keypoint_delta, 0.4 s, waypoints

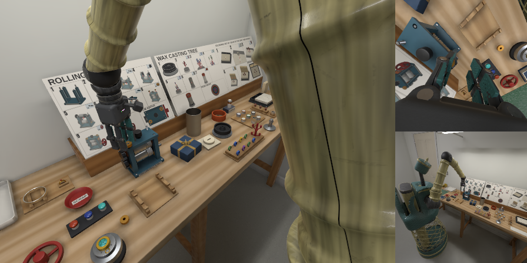R -244 377 478, 0 100 1, -24 0 -97, 38. Base. Head -26 35. Camera 568, 0 58 81, 100 0 0

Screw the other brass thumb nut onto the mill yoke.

R506502444471500498528499499 B500500500 E501500
